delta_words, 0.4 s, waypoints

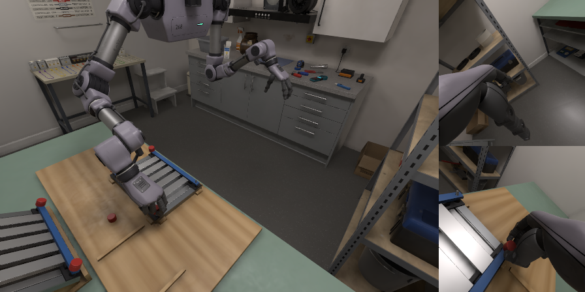R -194 565 426, -1 100 0, 89 1 -46, 18, tips 15 31 124, 22 64 125, 5 64 125, -11 40 62, -27 38 56. L 295 421 1024, 0 100 0, -75 0 66, 96, tips 15 12 123, 26 -105 124, 5 -106 125, -16 -106 122, -40 -102 103. Base. Camera 634, 1 60 80, 100 -2 0

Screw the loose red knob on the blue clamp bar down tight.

R right 2 tipnear 1 cw 46 tipright 1 close 15t502512497i499492497m500492497r500501496l500500498 L right 0 tipaway 0t500500500 B500500500
